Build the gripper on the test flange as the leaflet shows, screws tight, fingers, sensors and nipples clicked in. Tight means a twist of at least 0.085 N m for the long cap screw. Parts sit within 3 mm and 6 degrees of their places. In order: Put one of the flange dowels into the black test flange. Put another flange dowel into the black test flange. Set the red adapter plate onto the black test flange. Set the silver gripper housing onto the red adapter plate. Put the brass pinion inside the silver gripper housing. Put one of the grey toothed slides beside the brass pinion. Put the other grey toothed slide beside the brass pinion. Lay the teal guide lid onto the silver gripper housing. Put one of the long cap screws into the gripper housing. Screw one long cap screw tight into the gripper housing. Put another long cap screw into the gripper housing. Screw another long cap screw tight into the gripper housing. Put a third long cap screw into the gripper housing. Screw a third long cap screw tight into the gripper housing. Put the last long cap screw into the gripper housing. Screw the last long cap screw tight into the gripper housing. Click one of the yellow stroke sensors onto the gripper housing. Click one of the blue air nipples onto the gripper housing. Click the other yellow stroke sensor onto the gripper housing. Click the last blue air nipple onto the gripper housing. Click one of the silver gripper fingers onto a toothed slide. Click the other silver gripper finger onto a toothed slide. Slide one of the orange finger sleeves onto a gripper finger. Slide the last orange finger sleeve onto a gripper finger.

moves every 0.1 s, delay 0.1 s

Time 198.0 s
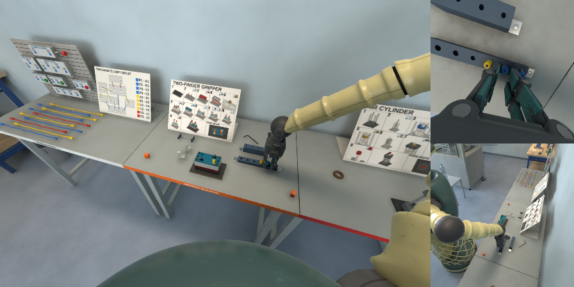C545 R562664378500600500595500469022e627519329 E494545

hold
hold
R499499500500500500478
hold
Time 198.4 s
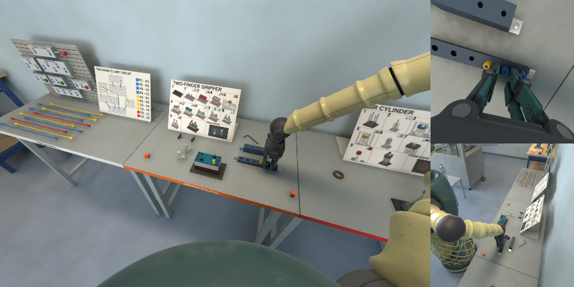C545 R563665378501600500595499469022e627519329 E494545

hold
hold
hold
R500500500
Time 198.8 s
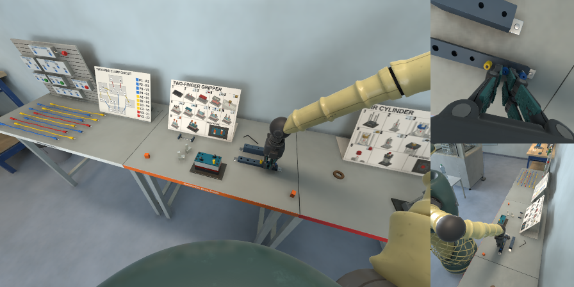C545 R562665378501600500595499469012e627519329 E494545

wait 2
R500496499
R500492499
R499485500
R499479500
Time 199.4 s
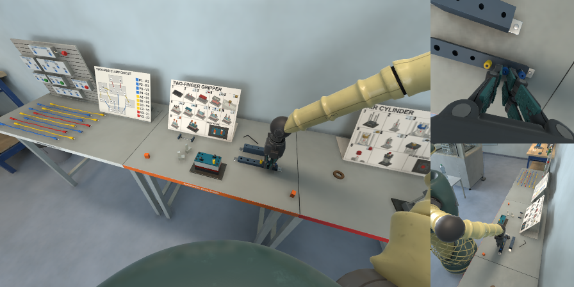C545 R563662378501600500595499469012e628517327 E494545

R499476499
R498475499500498500500
R493476499500493500500
R485479499500487500500
